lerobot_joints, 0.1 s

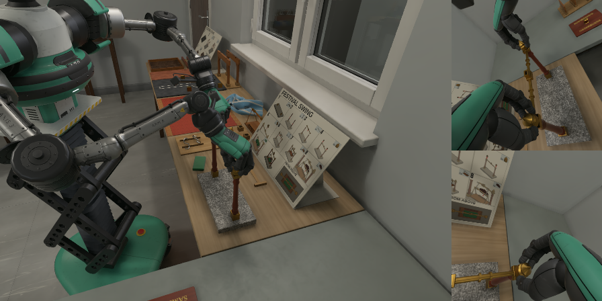R joints 55 28 -57 88 27 -78 54, 591 -107 223, 0 1 -100, 99 -11 0, 16, tips 14 31 124, 24 63 125, 6 61 125, -10 40 59, -21 40 53. L joints 82 50 -95 106 70 -44 15, 490 88 223, 0 1 -100, -69 72 1, 18, tips 15 -28 125, 24 -61 126, 6 -62 125, -10 -41 59, -21 -40 54. Torso joints 336. Base. Camera 643 -688 697, -12 81 -58, 99 15 1
{"right_j1.pos": 54.9, "right_j2.pos": 27.8, "right_j3.pos": -56.6, "right_j4.pos": 88.4, "right_j5.pos": 26.7, "right_j6.pos": -77.9, "right_j7.pos": 54.4, "right_grip.pos": 17, "right_thumb_x.pos": 14.4, "right_thumb_y.pos": 30.8, "right_thumb_z.pos": 124.0, "right_index_x.pos": 23.6, "right_index_y.pos": 62.8, "right_index_z.pos": 125.3, "right_middle_x.pos": 5.6, "right_middle_y.pos": 61.5, "right_middle_z.pos": 125.2, "right_ring_x.pos": -10.0, "right_ring_y.pos": 40.4, "right_ring_z.pos": 58.6, "right_little_x.pos": -21.1, "right_little_y.pos": 39.6, "right_little_z.pos": 53.0, "left_j1.pos": 81.8, "left_j2.pos": 50.1, "left_j3.pos": -94.9, "left_j4.pos": 105.7, "left_j5.pos": 70.3, "left_j6.pos": -43.7, "left_j7.pos": 15.2, "left_grip.pos": 19, "left_thumb_x.pos": 15.3, "left_thumb_y.pos": -28.4, "left_thumb_z.pos": 124.7, "left_index_x.pos": 24.1, "left_index_y.pos": -60.7, "left_index_z.pos": 125.9, "left_middle_x.pos": 5.9, "left_middle_y.pos": -61.7, "left_middle_z.pos": 125.1, "left_ring_x.pos": -9.9, "left_ring_y.pos": -40.9, "left_ring_z.pos": 59.2, "left_little_x.pos": -21.3, "left_little_y.pos": -40.2, "left_little_z.pos": 53.7, "t1.pos": 335.5, "forward.pos": 0.0, "left.pos": 0.0, "turn_left.pos": 0.0}

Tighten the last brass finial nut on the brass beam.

{"right_j1.pos": 56.7, "right_j2.pos": 21.7, "right_j3.pos": -57.9, "right_j4.pos": 84.1, "right_j5.pos": 19.2, "right_j6.pos": -90.0, "right_j7.pos": 71.6, "right_grip.pos": 1, "right_thumb_x.pos": 16.3, "right_thumb_y.pos": 40.8, "right_thumb_z.pos": 121.0, "right_index_x.pos": 22.6, "right_index_y.pos": 57.8, "right_index_z.pos": 123.3, "right_middle_x.pos": 5.6, "right_middle_y.pos": 57.5, "right_middle_z.pos": 123.2, "right_ring_x.pos": -9.6, "right_ring_y.pos": 41.4, "right_ring_z.pos": 57.2, "right_little_x.pos": -20.6, "right_little_y.pos": 39.6, "right_little_z.pos": 52.4, "left_j1.pos": 80.8, "left_j2.pos": 48.4, "left_j3.pos": -92.5, "left_j4.pos": 97.8, "left_j5.pos": 94.0, "left_j6.pos": -45.0, "left_j7.pos": -21.9, "left_grip.pos": 3, "left_thumb_x.pos": 14.3, "left_thumb_y.pos": -32.4, "left_thumb_z.pos": 123.7, "left_index_x.pos": 23.1, "left_index_y.pos": -57.7, "left_index_z.pos": 124.8, "left_middle_x.pos": 5.9, "left_middle_y.pos": -60.6, "left_middle_z.pos": 124.9, "left_ring_x.pos": -9.9, "left_ring_y.pos": -41.9, "left_ring_z.pos": 60.2, "left_little_x.pos": -21.3, "left_little_y.pos": -40.2, "left_little_z.pos": 54.7, "t1.pos": 334.9, "forward.pos": 0.1, "left.pos": -0.1, "turn_left.pos": 0.0}
